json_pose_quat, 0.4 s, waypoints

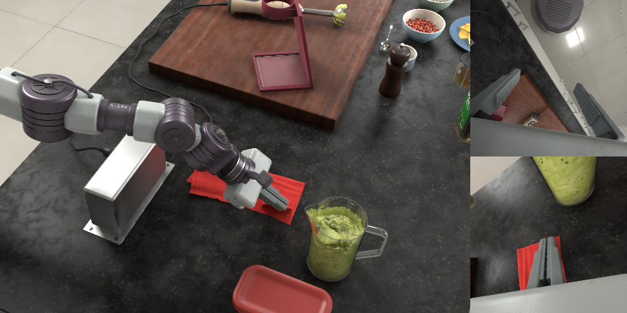R 716 -669 38, 64 -35 -68, -65 -72 -25, 1. L 446 -14 317, 0 0 -100, 0 100 0, 104. Camera 325 -1323 1025, 26 62 -74, 93 -36 2
{"right": {"position": [0.716, -0.669, 0.038], "rotation": [0.031, 0.837, -0.376, 0.396], "gripper": 0.001}, "left": {"position": [0.446, -0.014, 0.317], "rotation": [0.001, 0.000, -1.000, -0.001], "gripper": 0.104}}

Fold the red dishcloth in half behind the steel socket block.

{"right": {"gripper": 0.000}, "left": {"rotation": [0.000, 0.000, -1.000, 0.000]}}
